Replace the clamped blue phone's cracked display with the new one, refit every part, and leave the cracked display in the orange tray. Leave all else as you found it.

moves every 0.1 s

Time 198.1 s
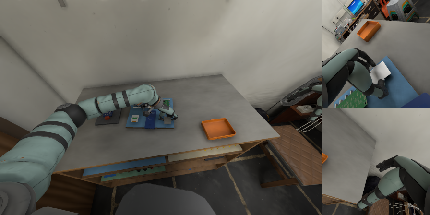C548 R624570312500600500514500599081t513490603i518589604m503590605e633520216 L510619332501600491400501500023t513486591i514437591m505463555e421572305 E508541

L498505499t500497499i501504499
L498503499t500499500i500501500
Lt500501500i500499500
Lt500502500i500498500
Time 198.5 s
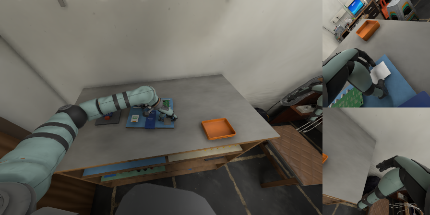C548 R624570312500600500513500599081t513490603i518589604m503590605e633520216 L509620332501599490400501500023t513486591i514436592m505463555e422573305 E508541

Lt499503500
Lt500506502i499493502m500500503
Lm500500505
Lm500500505
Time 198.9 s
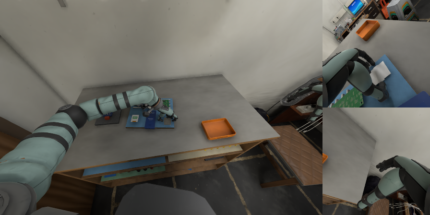C548 R624570312500600500514500599081t513490603i518589604m503590605e633520216 L509620332501599490400501500032t513491592i513430593m505463557e422573305 E508541

L499497499m500500504
L499491499t501501500m500500503
L499483499t500501500
L499476499
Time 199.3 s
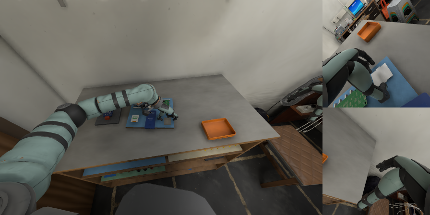C548 R624570312500600500513500599081t513490603i518589604m503590605e633520216 L509617332501599490400501500034t513493593i513429594m505463562e421571305 E508541

L497471500t500499499i500501498m500500501
L486473503
L473478508501499500500
L462487512501498500500
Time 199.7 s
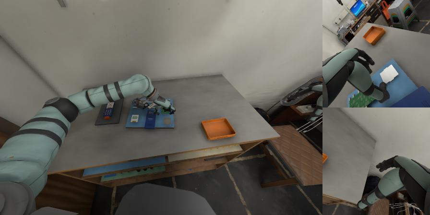C548 R624570312500600500513500599081t513490603i518589604m503590605e633520216 L503606334501600491400501499033t513492592i513430592m505463563e416565305 E508541

L454496514501498501500
L452499515
L452499515502499500500
L452498515502498500500
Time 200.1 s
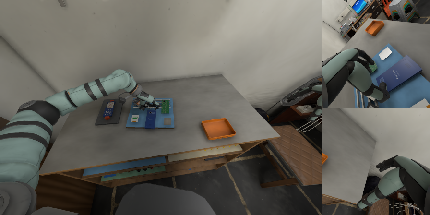C548 R624570312500600500513500599081t513490603i518589604m503590605e634520216 L483605341501600493400501497033t513492592i513430592m505463563e404563299 E508541

L452499515502498501500
L452499515
L452499514501499501500
L452499515502498501500
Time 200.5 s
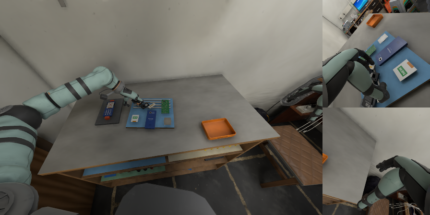C548 R624570312500600500513500599081t513490603i518589604m503590605e634520216 L462605348501600495400501495033t513492592i513430592m505463563e395561293 E508541

L452499515502498501500
L452499515501498501500
L452498515502498500500
L453499514e497495498
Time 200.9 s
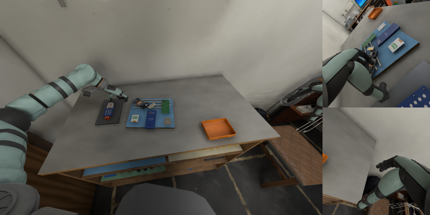C548 R624570312500600500513500599081t513490603i518589604m503590605e634520216 L440605355501600498400501492033t513492592i513430592m505463563e391559289 E508541

L454500514502499501500
L462508512
L474517508501499501500
L486518504
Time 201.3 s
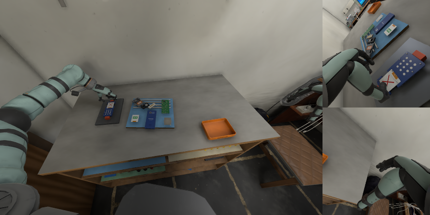C548 R624570312500600500513500599081t513490603i518589604m503590605e634520216 L424609360501600499400501491033t513492592i513430592m505463563e392560289 E508541

L495515501
L500508499
L501501498
hold
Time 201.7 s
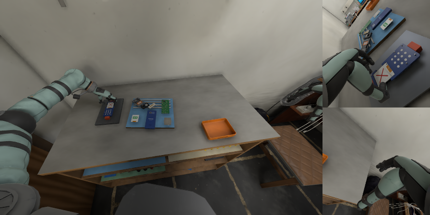C548 R624570312500600500513500599081t513490603i518589604m503590605e634520216 L422614361500600500400500490033t513492592i513430592m505463563e393562289 E508541

hold
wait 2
L501499499
hold
hold
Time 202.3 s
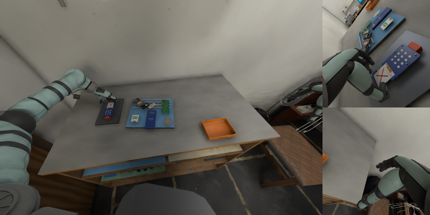C548 R624570312500600500513500599081t513490603i518589604m503590605e634520216 L423614361500600500400500490033t513492592i513430592m505463563e393563289 E508541

hold
L500504499500499500500
L501510498
L500510498
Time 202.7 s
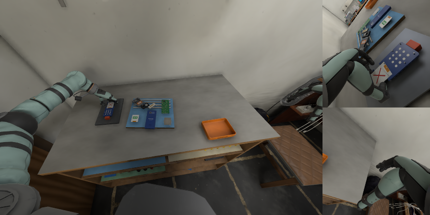C548 R624570312500600500514500599081t513490603i518589604m503590605e634520216 L423617360500600500401500490033t513492592i513430592m505463563e393564289 E508541

L500507499
L500503499
hold
hold
Lt500495499i500505500
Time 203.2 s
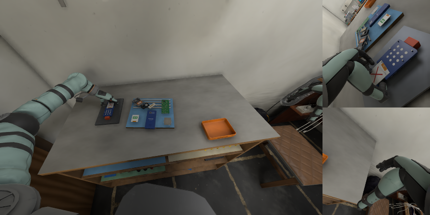C548 R624570312500600500513500599081t513490603i518589604m503590605e634520216 L423619360500600500401500489032t513492592i513430592m505463563e394565289 E508541

hold
hold
Lt500495500i500505500
Li501505500
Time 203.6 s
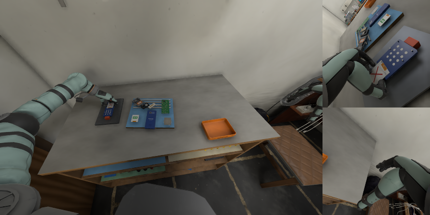C548 R624570312500600500514500599081t513490603i518589604m503590605e634520216 L423619360500600500401500489023t513486591i513436592m505463563e394565289 E508541

Li501505500
Lt500502500
Lt500500499i500502499m500500499
Lt500497499i500503499m500500497
hold
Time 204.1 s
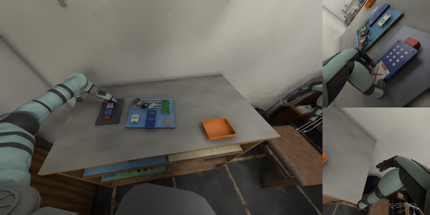C548 R624570312500600500514500599081t513490603i518589604m503590605e634520216 L423619360500600500401500489021t513485591i514439591m505463561e393565289 E508541

L500495499t501495499i501504499m500500497
L500489499m500500497
L500481499i500505499
L501472499m500500497
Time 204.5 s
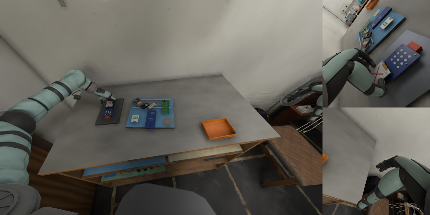C548 R624570312500600500513500599081t513490603i518589604m503590605e634520216 L423613360500600500401500489020t514484591i514439592m505463557e393563289 E508541

L511472496t499497499
L527479491
L540487488500499500500i501505498m500499498
L547494487e501497501
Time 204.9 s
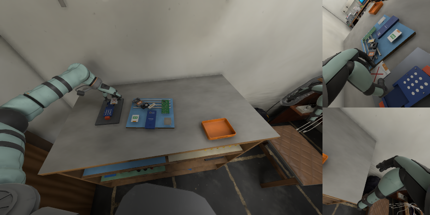C548 R624570312500600500513500599081t513490603i518589604m503590605e634520216 L436605357499600500401499489021t514484591i514439592m505462555e391559288 E508541

L550498486
L551499486
L551499486
L550498485500499499500
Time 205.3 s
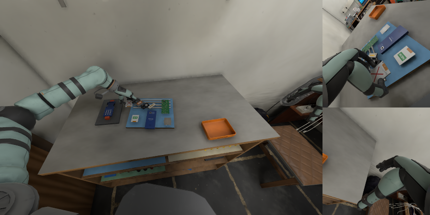C548 R624570312500600500514500599081t513490603i518589604m503590605e634520216 L459606352499600500401499488021t514484591i514439592m505462554e394560291 E508541

L550498485
L550498486
L550499486
L550499485501499499500
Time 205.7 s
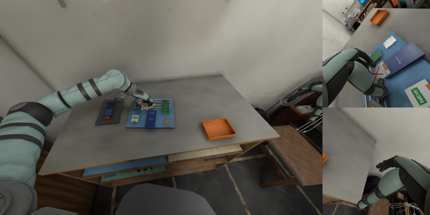C548 R624570312500600500514500599081t513490603i518589604m503590605e634520216 L482606346499600500401499487021t514484591i514439592m505462554e401562297 E508541

L549498485
L549498486
L549498486
L550499486500499500500
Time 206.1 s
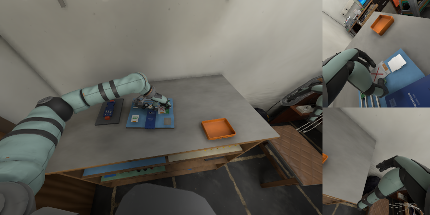C548 R624570312500600500514500599081t513490603i518589604m503590605e634520216 L504606340500600500401500486021t514484591i514439592m505462554e414564305 E508541

L549499486
L549498485
L549498486
L549498486501499499500
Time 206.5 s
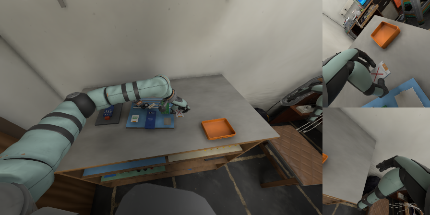C548 R624570312500600500514500599081t513490603i518589604m503590605e633520216 L527606334499600500401499485021t514484591i514439592m505462554e432564310 E508541

L549498486
L549499486
L548498486
L548498486500499499500
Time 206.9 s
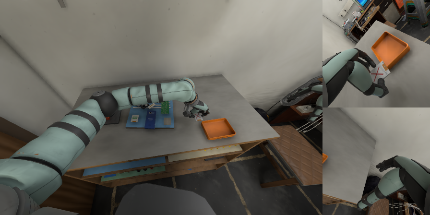C548 R624570312500600500514500599081t513490603i518589604m503590605e633520216 L549606329499600500401499485021t514484591i514439592m505462554e452564312 E508541

L549498486
L549498486
L544503487501499499500
L535512490
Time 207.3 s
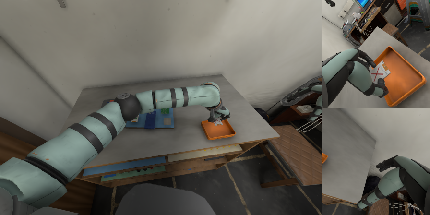C548 R624570312500600500514500599081t513490603i518589604m503590605e633520216 L570607323499600500401499483021t514484591i514439592m505462554e473563307 E508541

L522517494
L509517497
L501512499
hold
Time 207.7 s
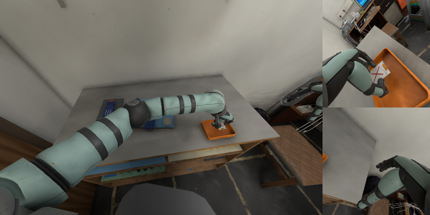C548 R623570312500600500513500599081t513490603i518589604m503590605e633520216 L575614322500600500401500483021t514484591i514439592m505462554e480566303 E508541

hold
hold
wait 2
L497498500
hold
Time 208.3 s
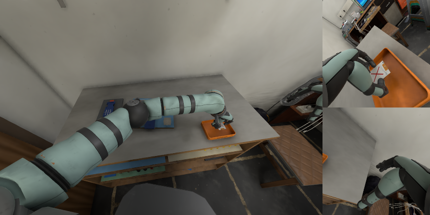C548 R624570312500600500514500599081t513490603i518589604m503590605e633520216 L574614322500600501401500483021t514484591i514439592m505462554e480566303 E508541

hold
hold
L497499498498500499500
L496500498495500498500
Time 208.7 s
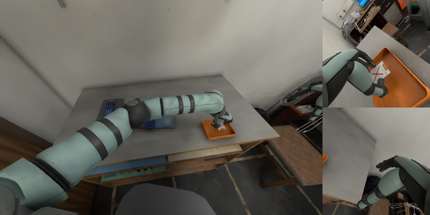C548 R624570312500600500513500599081t513490603i518589604m503590605e633520216 L574614322501600499401501483021t514484591i514439592m505462554e479567303 E508541

L496503498494501497500
L496507498494501497500
L497511498496500498500
L498514498
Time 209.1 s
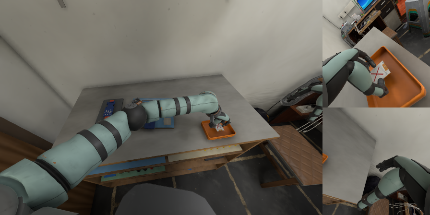C548 R624570312500600500513500599081t513490603i518589604m503590605e633520216 L573618321504599491401503484021t514484591i514439592m505462554e478571302 E508541

L499512498
L499508499t499498499
L499504499t500499500i500502500
Lt500501500i500499500
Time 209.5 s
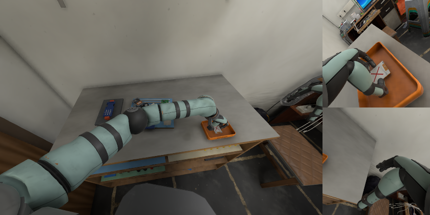C548 R624570312500600500514500599081t513490603i518589604m503590605e633520216 L573623321504599491401503484021t514484591i514439592m505462554e478573301 E508541

Lt500502500i500498500
Lt500503500i500497500
Lt498505500i499494500m500501503
Lt499506501i499493500m500501505
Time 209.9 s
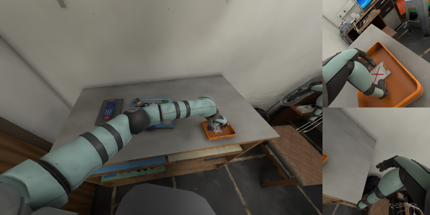C548 R624570312500600500513500599081t513490603i518589604m503590605e633520216 L573623321504599491401503484026t513487591i514435592m505462555e478573301 E508541

Lm500500505
Lm500500505
hold
L498497499
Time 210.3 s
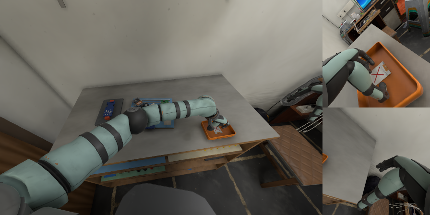C548 R624570312500600500513500599081t513490603i518589604m503590605e633520216 L573623321504599491401503484032t513491592i513430592m505463561e478573301 E508541

L498490499m500500501
L499482499e500489505
L499477499
L498473499
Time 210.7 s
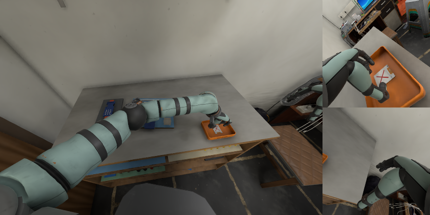C548 R624570312500600500513500599081t513490603i518589604m503590605e633520216 L573616321505600491401503484032t513492592i513430592m505463562e477569303 E508541

L493470500
L485470501500501500500
L470481503
L455492505501502500500
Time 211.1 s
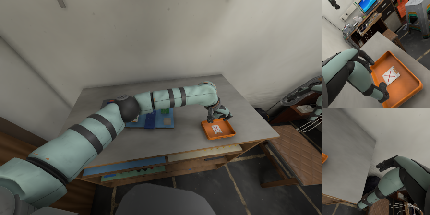C548 R623570312500600500513500599081t513490603i518589604m503590605e633520216 L566606322504600492401503484032t513492592i513430592m505463562e469565308 E508541

L448498506501503501500
L448499507501503501500
L448499506501502501500
L448500506501502501500
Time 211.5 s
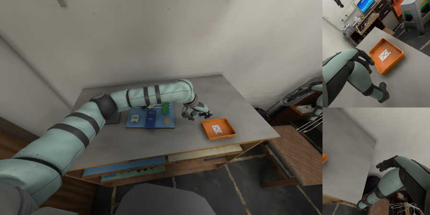C548 R624570312500600500513500599081t513490603i518589604m503590605e633520216 L544605325504600494401503488032t513492592i513430592m505463562e448566311 E508541

L448500507500503501500
L448499507500503501500
L448499506501502501500
L447500506501502501500
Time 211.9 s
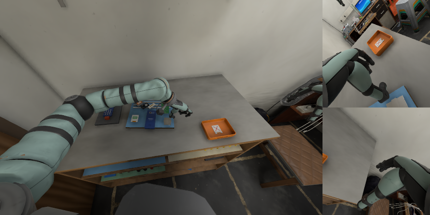C548 R624570312500600500513500599081t513490603i518589604m503590605e633520216 L521605328503600496400502492032t513492592i513430592m505463562e427566309 E508541

L448499507500502501500
L448499507500503501500
L448500507501503501500
L447500507501502501500
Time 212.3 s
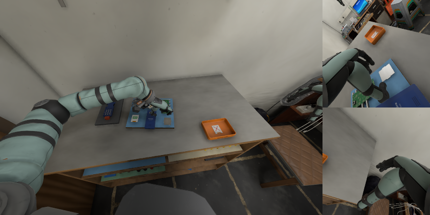C548 R624570312500600500513500599081t513490603i518589604m503590605e633520216 L499605331502600497400502495032t513492592i513430592m505463562e409565302 E508541

L447499506501502501500
L448499507501502501500
L449500507501502501500
L451502506501502501500
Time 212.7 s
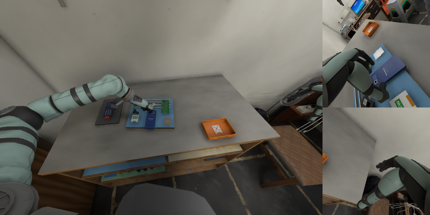C548 R624570312500600500513500599081t513490603i518589604m503590605e634520216 L476605334501600499400501498032t513492592i513430592m505463562e395562292 E508541

L462511505500502501500
L475520503500501501500
L487520501
L496516499
